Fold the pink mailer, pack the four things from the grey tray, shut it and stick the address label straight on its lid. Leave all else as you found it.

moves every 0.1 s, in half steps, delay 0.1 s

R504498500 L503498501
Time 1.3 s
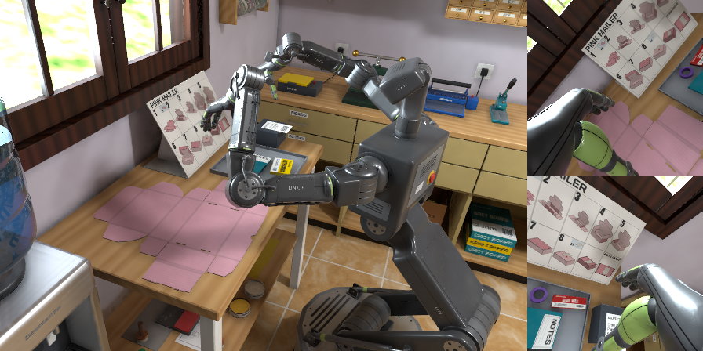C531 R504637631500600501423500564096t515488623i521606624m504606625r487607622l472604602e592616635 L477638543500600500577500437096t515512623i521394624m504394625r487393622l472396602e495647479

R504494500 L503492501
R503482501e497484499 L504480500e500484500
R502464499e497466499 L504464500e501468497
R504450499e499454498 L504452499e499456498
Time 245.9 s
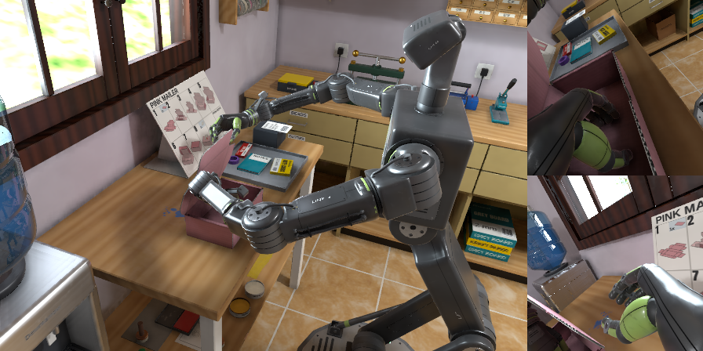C531 R470658573479538410404476512028t515525624i521568625m504568625r487569622l473570609e573621609 L485699513517598499477503403050t516485625i521421626m504420625r487420622l473418609e509639430

R481498462
R489500468496500501500
R496500480 Lt498499499
hold
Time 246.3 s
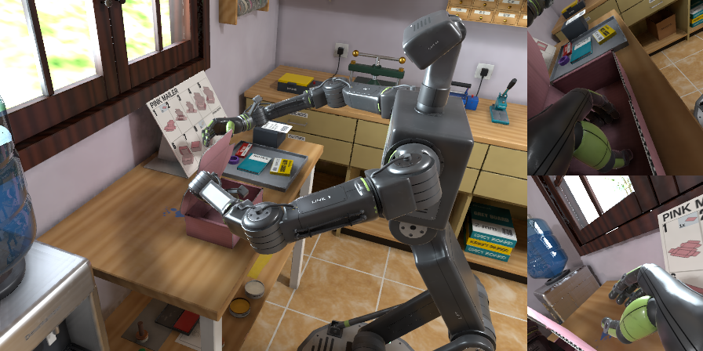C531 R465659566478533408404476514028t515525624i521568625m504568625r487569622l473570609e569624606 L485699513517598499477503403050t516485625i521421626m504420625r487420622l473418609e509639430

hold
Lt499500500
R503498497t500494500i500506500m500506500r500506500l500506500
R514502490 Lm499494502
R524506483 Lt500501500
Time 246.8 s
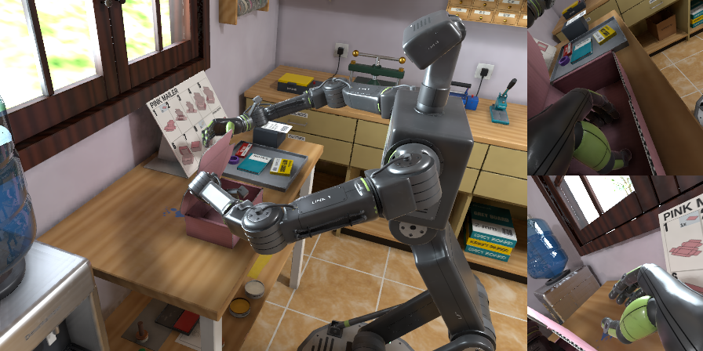C531 R466658565478533408404475515031t515524625i521570625m504570625r487570622l473572609e569624606 L485699513517598500477504403049t514485624i521421626m504421625r487420622l473418609e509639430

R529508479
R532508480
R532508482
R532508482
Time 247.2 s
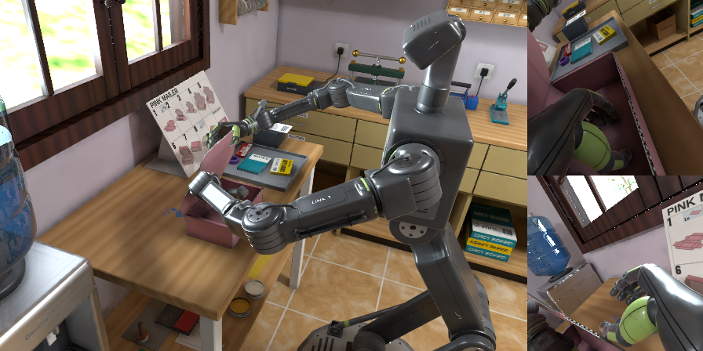C531 R471660562477533408404476515039t515520624i521574625m504574625r487575622l473576609e574625609 L485699513517598500477504403050t514485624i521421626m504421625r487420622l473418609e509639430

R533510478500504500500
R531510470500510500500 Lt501501501
R524508462500516500500t501495500
R516504456500518500500t501493501 Lt501502501
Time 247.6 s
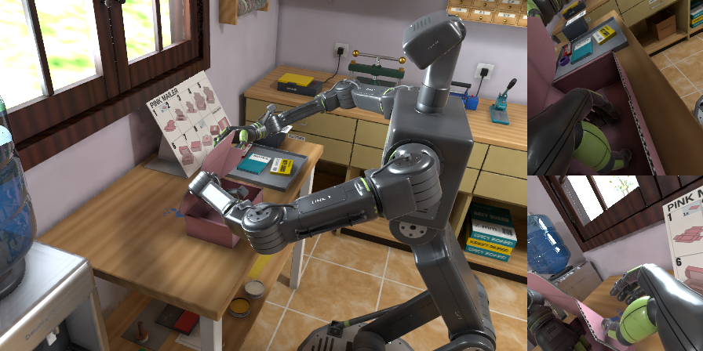C531 R478662558474533409405475519035t514524624i521574625m504574625r487575622l473576609e581628612 L485699513517598500477504403050t514485624i521421626m504421625r487420622l473418609e509639430

R506500448500518500500t502491501 Lt501501500
R496498445500518500500t502488502
R493498456500512500500t503486502 Lt500498500i500501500m499496502
R497500476t503484503 Lt500491499i500504499m500499500
